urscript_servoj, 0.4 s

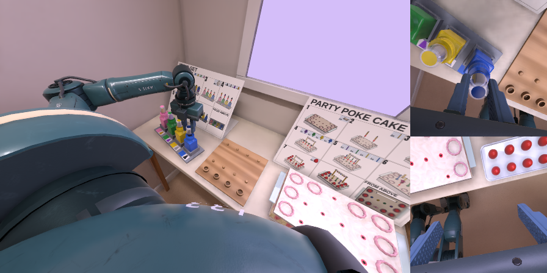R joints 96 87 -70 127 -73 111 -137, 300 -361 293, 0 0 -100, 0 -100 0, 110. L joints 56 76 -55 117 -97 94 -129, 379 356 150, 0 0 -100, 22 -97 0, 25. Torso joints 404. Base. Head 38 46. Camera 93 50 533, 55 43 -72, 62 -79 0
servoj([1.6814, 1.5188, -1.2198, 2.2167, -1.2751, 1.9306, -2.3883]) # right
rq_move(0) # right
servoj([0.9704, 1.3295, -0.9674, 2.0458, -1.6875, 1.6446, -2.2456]) # left
rq_move(196) # left
set_torso([0.404])
set_base([0.000, 0.000, 0.0000])
set_head([0.6638, 0.8043])

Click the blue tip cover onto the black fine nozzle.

servoj([1.6815, 1.5202, -1.2196, 2.2168, -1.2749, 1.9305, -2.3894]) # right
servoj([0.9561, 1.3256, -0.9768, 2.0412, -1.7017, 1.6255, -2.4303]) # left
rq_move(216) # left
set_head([0.6616, 0.8040])
